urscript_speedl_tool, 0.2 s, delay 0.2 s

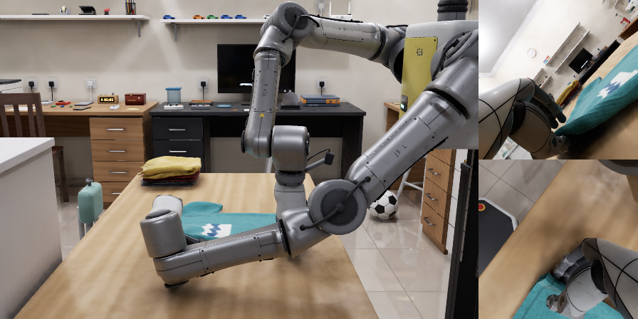R 130 428 1034, 5 75 66, -5 66 -75, 19, tips 16 33 134, 25 68 135, 6 69 135, -11 69 131. L -171 427 1056, -23 73 65, -5 65 -76, 21, tips 15 -32 134, 25 -69 135, 7 -69 135, -11 -70 131. Base. Camera 1222, 0 24 97, 100 0 0

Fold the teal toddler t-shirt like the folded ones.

speedl(in_tool([0.000, 0.017, -0.029, -0.05, 0.01, -0.01]), a=5) # right
rq_move(192) # right
set_thumb([0.000, 0.000, 0.000]) # right
set_index([0.000, 0.000, 0.000]) # right
set_middle([0.000, 0.000, 0.000]) # right
set_ring([0.000, 0.000, 0.000]) # right
speedl(in_tool([-0.010, 0.018, -0.029, -0.06, 0.00, 0.01]), a=5) # left
rq_move(191) # left
set_thumb([0.000, 0.000, 0.000]) # left
set_index([0.000, 0.000, 0.000]) # left
set_middle([0.000, 0.000, 0.000]) # left
set_ring([0.000, 0.000, 0.000]) # left
set_base([0.000, 0.000, 0.00])
